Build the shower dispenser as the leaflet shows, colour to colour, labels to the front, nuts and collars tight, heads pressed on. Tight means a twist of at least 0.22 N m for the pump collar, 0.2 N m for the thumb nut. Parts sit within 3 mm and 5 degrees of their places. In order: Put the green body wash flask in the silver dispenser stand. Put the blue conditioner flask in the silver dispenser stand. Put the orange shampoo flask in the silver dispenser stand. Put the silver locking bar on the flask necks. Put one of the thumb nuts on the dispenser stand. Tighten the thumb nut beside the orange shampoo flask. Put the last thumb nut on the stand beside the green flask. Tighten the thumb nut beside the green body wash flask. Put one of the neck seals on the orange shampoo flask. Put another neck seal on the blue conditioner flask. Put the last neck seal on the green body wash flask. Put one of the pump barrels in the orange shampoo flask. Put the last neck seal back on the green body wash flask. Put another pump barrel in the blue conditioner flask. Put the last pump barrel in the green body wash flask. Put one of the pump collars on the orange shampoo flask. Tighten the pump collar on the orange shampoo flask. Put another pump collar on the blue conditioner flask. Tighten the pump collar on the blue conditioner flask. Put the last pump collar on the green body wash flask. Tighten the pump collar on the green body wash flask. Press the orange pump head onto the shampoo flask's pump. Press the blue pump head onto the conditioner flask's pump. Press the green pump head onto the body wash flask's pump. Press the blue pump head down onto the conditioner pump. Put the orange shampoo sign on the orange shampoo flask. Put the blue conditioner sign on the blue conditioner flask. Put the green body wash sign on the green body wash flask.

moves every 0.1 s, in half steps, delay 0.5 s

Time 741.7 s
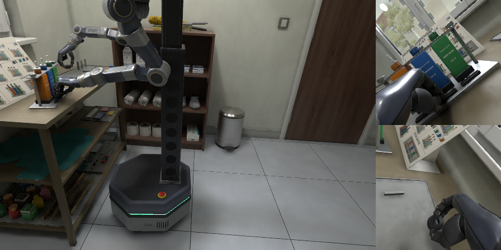C527 R302590632500600500427500431029t515525624i524569625m506569625r490542556l478541551e396543647 L341603527442582500582558500000t511452621i521452625m504447627r488453621l472451610e467565506

R522456407500462500500e466484487
R522456407500464500500e462482482
R520454407500464498500e459480478
R520452405498464498500e455476475
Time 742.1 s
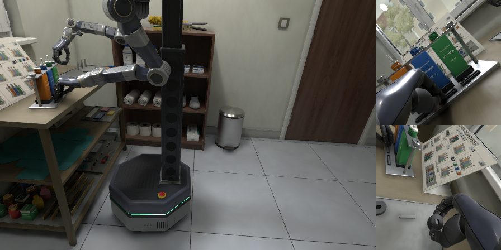C527 R307580612500600500449500414028t515525624i524569625m506569625r490542556l478541551e392541646 L341603527442582500582558500000t511452621i521452625m504447627r488453621l472451610e467565506

R520452405498464500500
R520452407500464500500
R520450407500464500500
R520452407500462500500t501512497i499494499m500494498r500501500
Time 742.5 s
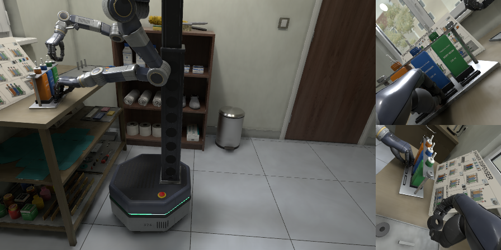C527 R311570592500600500475500403028t515525624i524569625m506569625r490542556l478541551e384537643 L341603527442582500582558500000t511452621i521452625m504447627r488453621l472451610e467565506

R523456409500462500500e450464447
R522456407500464500500e454460445
R522456405500464500500e455462432
R524458405498464500500e460464428
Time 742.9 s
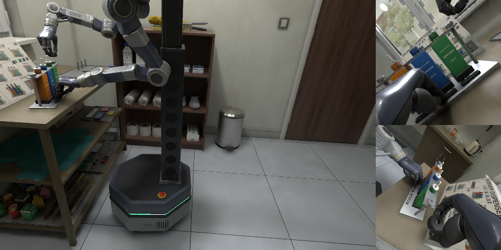C527 R315560571500600500503500400028t515525624i524569625m506569625r490542556l478541551e373531634 L341603527442582500582558500000t511452621i521452625m504447627r488453621l472451610e467565507

R526458405498464500500
R526460407500464500500
R524464407500464500500
R524476405500466500500m500495498
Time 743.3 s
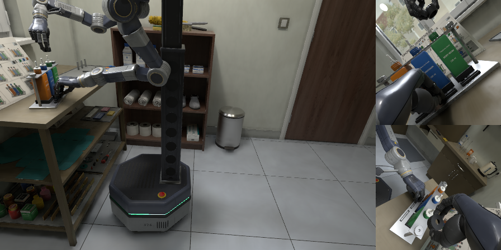C527 R320550551500600500532500405028t515525624i524569625m506569625r490543556l478541551e362523621 L341603527442582500582558500000t511452621i521452625m504447627r488453621l472451610e467566507

R524492403500466500500
R518516420500474500500e501478411
R512538444500486502500t502512497m500494498e504496445
R507546469498494502500
